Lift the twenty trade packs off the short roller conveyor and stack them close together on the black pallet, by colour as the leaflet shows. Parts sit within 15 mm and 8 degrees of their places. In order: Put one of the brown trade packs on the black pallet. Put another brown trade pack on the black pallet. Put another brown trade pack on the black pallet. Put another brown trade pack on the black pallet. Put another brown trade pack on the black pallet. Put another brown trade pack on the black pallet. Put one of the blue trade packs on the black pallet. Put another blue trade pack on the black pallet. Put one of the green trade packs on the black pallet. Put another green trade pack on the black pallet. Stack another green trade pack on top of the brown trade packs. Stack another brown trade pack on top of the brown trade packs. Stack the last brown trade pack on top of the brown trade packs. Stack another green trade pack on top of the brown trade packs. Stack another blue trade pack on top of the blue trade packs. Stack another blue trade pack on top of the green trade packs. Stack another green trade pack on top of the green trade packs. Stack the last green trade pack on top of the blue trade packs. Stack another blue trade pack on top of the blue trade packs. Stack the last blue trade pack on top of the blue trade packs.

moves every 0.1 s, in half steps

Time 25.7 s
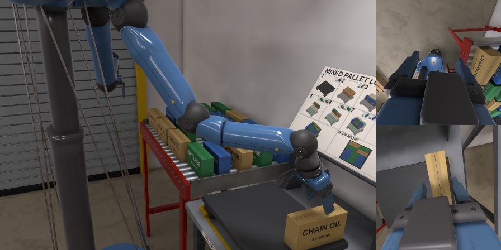C520 R603634457539591516536501407066e508575483 L393625720500600500599500515094e403584642

R483492526500490500500
R473492541500484500500
R468490553500480502500
R460490566500476502500
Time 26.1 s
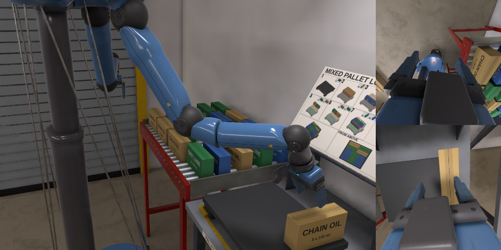C520 R598631465537591520546501411076e503579487 L393625720500600500599500515094e403584642

R455490577500472502500
R450490583500470502500
R448490585500470502500
R448490587500470502500
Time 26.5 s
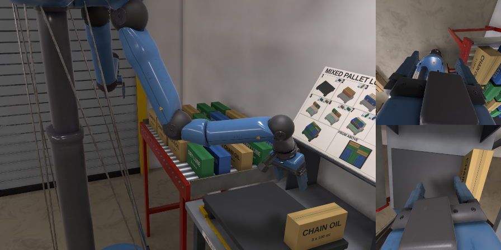C520 R588629481532591526562500422076e494586494 L393625720500600500599500515094e403584642

R448492589500470502500
R448492587500470502500
R448492585500470502500
R446494584498470502500
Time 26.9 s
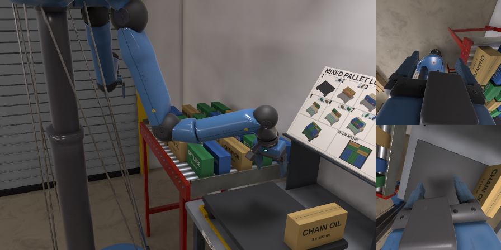C520 R575627502523592532580500440076e485589501 L393625720500600500599500515094e403584642

R446496586498472502500
R446496586500472502500
R446496586500472502500
R446496586500474502500
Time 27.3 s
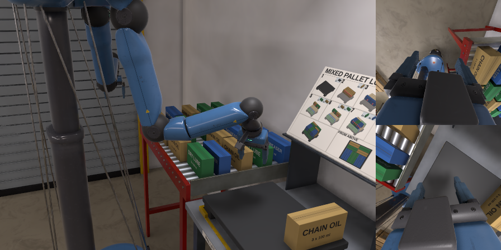C520 R562626521515593534591500458076e476592506 L393625720500600500599500515094e403584642

R444498584500474502500
R444500584500474500500
R444500584500476500500
R444500584500476500500
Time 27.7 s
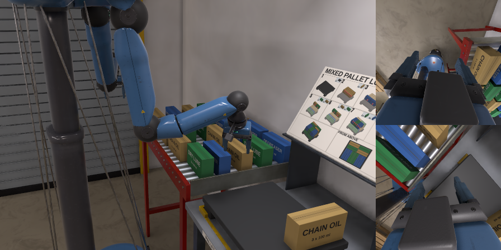C520 R550626540508593535597500477076e468593508 L393625720500600500599500515094e403584642

R444502584500476500500
R442506584502478502500
R444506582502480502500
R445508580500480500500
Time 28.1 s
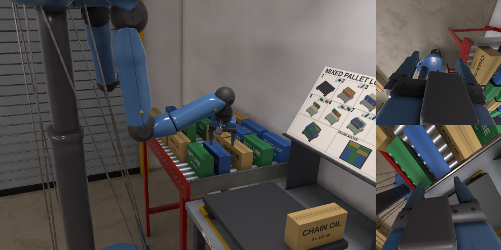C520 R537627558502593536600501494076e464593509 L393625720500600500599500515094e403584642

R443508580500480500500
R443510580500482500500
R444512582502484500500
R442514582502484500500
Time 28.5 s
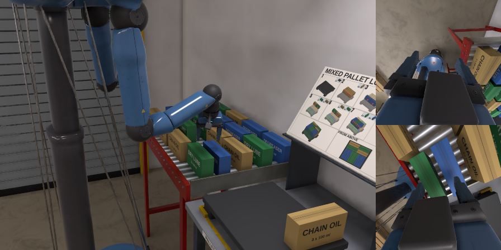C520 R524629576497594535600500508076e462593510 L393625720500600500599500515094e403584642

R443516580500484500500
R445516580500484500500
R444514582502484502500
R444516582502484502500
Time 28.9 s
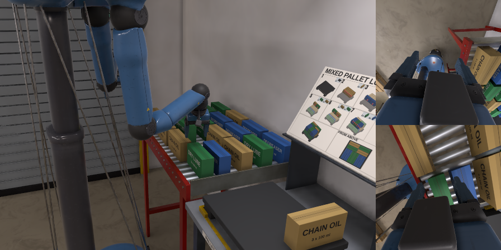C520 R511633593493594534598500520076e464593513 L393625720500600500599500515094e403584642

R445516580502484500500
R447514576500486500500
R450510571500486500500
R456510565502488500500
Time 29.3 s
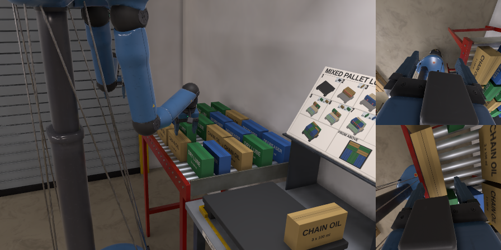C520 R498636610489594532595500532076e467592521 L393625720500600500599500515094e403584642

R463512556502490500500
R476522535500492500500
R488534517
R495536506
